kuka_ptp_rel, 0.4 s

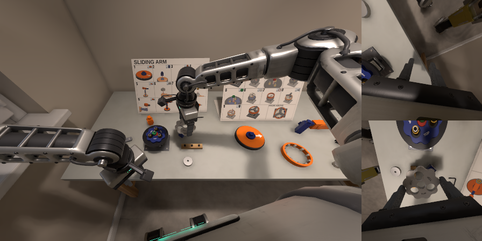R joints 94 33 -109 102 -90 73 -24, 428 -119 132, 0 -1 -100, 100 6 0, 87. L joints 83 35 -109 130 -110 76 -46, 280 100 91, 0 0 -100, -59 81 0, 40. Torso joints 460. Base. Head -14 49. Camera 116 -19 530, 64 -16 -75, -25 -97 0

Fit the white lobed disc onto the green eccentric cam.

R: PTP_REL {A1 -1.57, A2 -18.42, A3 3.37, A4 -14.96, A5 3.14, A6 2.44, A7 -4.56}
R: GRIP(77.3)
L: PTP_REL {A1 -0.08, A2 -0.04, A3 -0.05, A4 -0.06, A5 -0.11, A6 -0.03, A7 0.02}
